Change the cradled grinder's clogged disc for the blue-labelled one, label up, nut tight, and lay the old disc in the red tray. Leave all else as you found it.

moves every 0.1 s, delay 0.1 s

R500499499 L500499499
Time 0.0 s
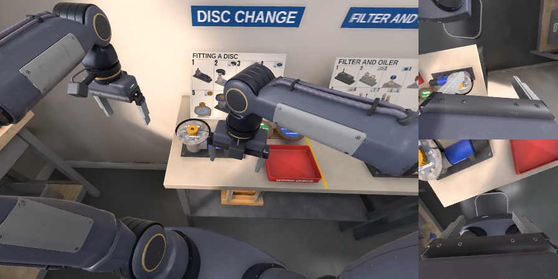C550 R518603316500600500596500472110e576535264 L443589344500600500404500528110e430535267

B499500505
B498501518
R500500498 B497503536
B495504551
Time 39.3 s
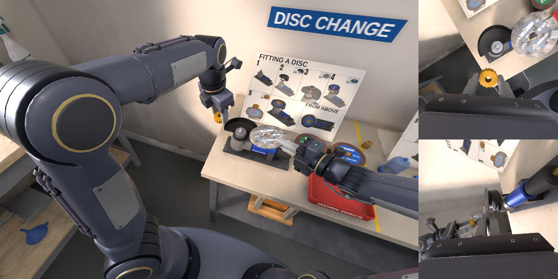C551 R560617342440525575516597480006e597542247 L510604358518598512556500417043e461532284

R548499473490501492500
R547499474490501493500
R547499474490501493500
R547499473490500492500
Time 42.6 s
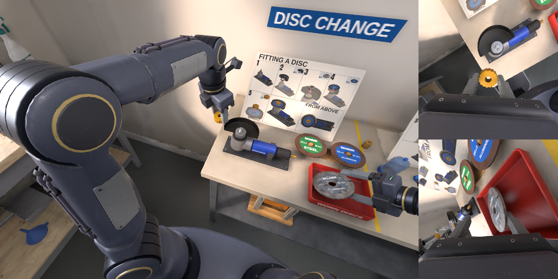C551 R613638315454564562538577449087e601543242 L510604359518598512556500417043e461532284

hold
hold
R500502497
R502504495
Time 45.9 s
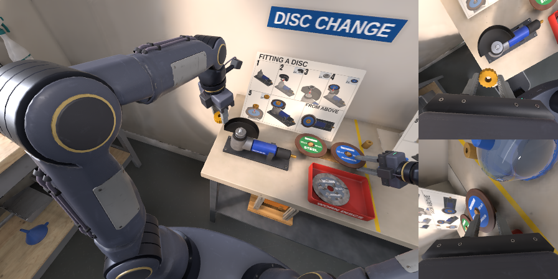C551 R643647340471570566528572436036e614558259 L510604358518598512556500417043e461532284

R496487507513500506500
R496484508514499506500
R495485508513500505500
R496489506510500504500
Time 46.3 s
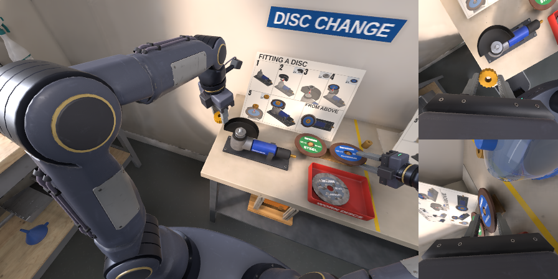C551 R642643343466554577522584450036e618561256 L510604359518598512556500417043e461532285

R497493503506500503500
R499496500503500501500
hold
hold
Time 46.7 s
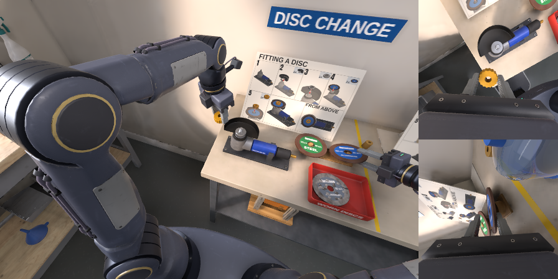C551 R642640345465547581519588457036e619562255 L510604359518598512556500417043e461532284

R499499500500500500464
hold
hold
hold
hold
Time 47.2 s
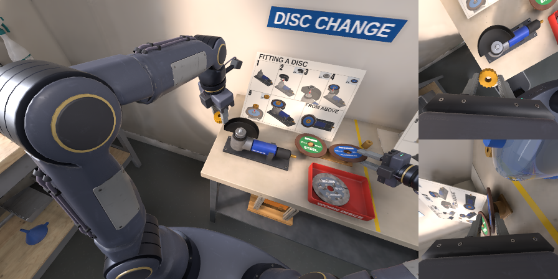C551 R642640345465547581519588457021e619562255 L510604358518598512556500417043e461532284

hold
hold
R498498499
hold
hold
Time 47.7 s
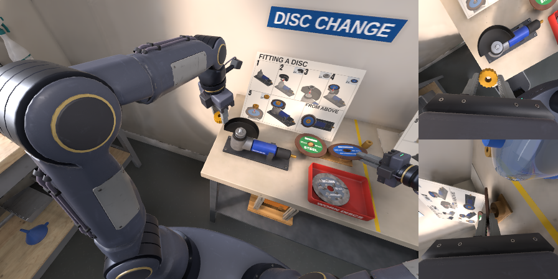C551 R642640345465547581519588457006e619562255 L510604358518598512556500417043e461532284

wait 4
R499497500
hold
hold
R499499499
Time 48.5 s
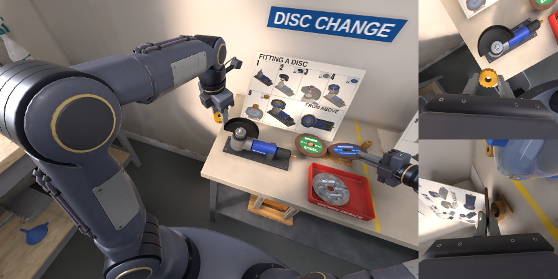C551 R641640345465547581519588457006e619562255 L510604358518598512556500417043e461532284

R499498499
R499494498
R499487496
R499480495
R495474495501499500500
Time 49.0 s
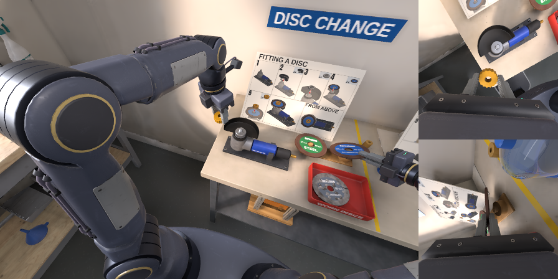C551 R642637344465547581519588457006e618561254 L510604358518598512556500417043e461532284

R484470499504495502500
R472468503506491504500
R460467506508488505500
R453467507509487505500
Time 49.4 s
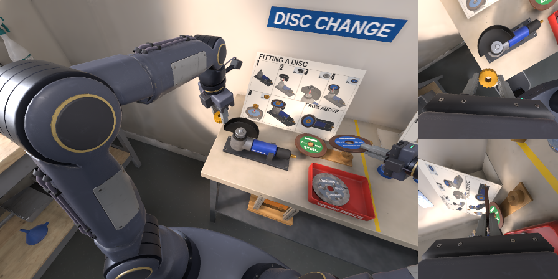C551 R634625344456541580519591463006e615556251 L510604359518598512556500417043e461532284

R447470508509488505500
R445476508509490505500
R442484506508495505500
R444492505506499504500
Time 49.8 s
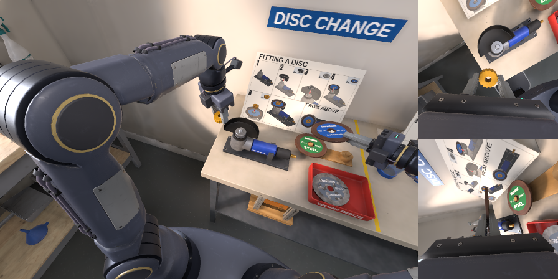C551 R612614348442528576517596478006e611553250 L510604359518598512556500417043e461532284

R443497504505501503500
R443500504505501503500
R443502503505501504500
R442502503505501504500
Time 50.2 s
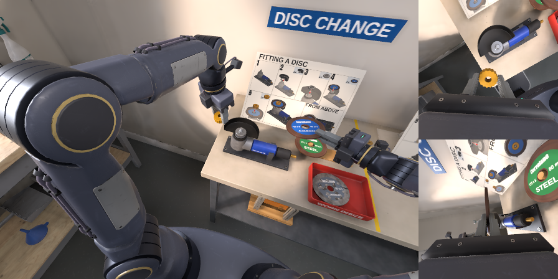C551 R592614350442520579513598484006e607549248 L510604358518598512556500417043e461532284

R442502503505502504500
R444501503505501503500
R443502503505501504500
R444502504505501504500
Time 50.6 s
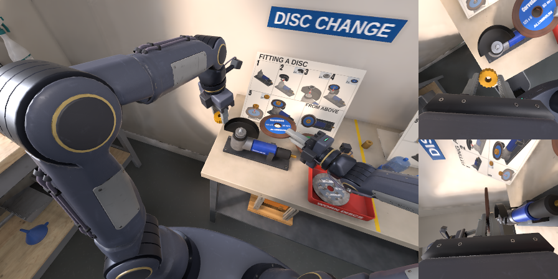C551 R565615352443511581506599492006e607549252 L510604359518598512556500417043e461532284

R449505504505502503500
R455507505505502503500
R463510507504504503500
R471512507503506502500
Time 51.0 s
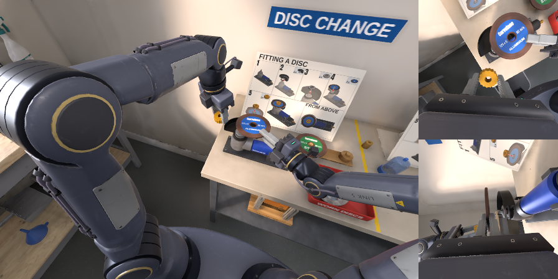C551 R544618354445502583501600498006e609555265 L510604359518598512556500417043e461532284

R481511505502505501500
R488508503501503500500
R494503502
R497501500
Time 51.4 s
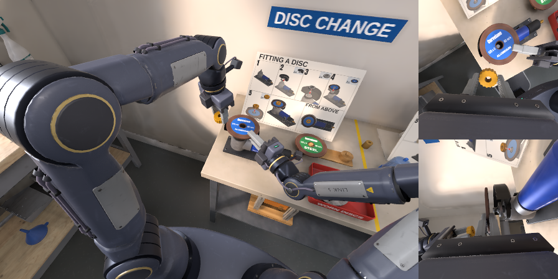C551 R537622356450500587500600500006e607561277 L510604358518598512556500417043e461532284

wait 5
R500499499
hold
hold
R500503499e504506504
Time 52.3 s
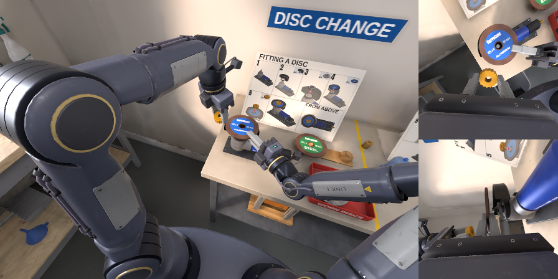C551 R537623356450500587500600500006e606561278 L510604358518598512556500417043e461532284

R500507499e505510507
R500510499e505512509
R500510499e503511508
R500508499e502509507
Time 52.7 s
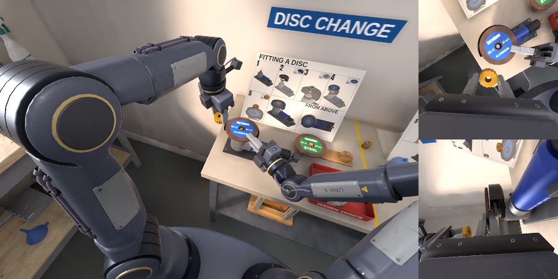C551 R537626356450500587500600500006e608564280 L510605358518598512556500417043e461532284

R500506500e501507505
R499504500e501506504
R499503499500501500500
R500501499
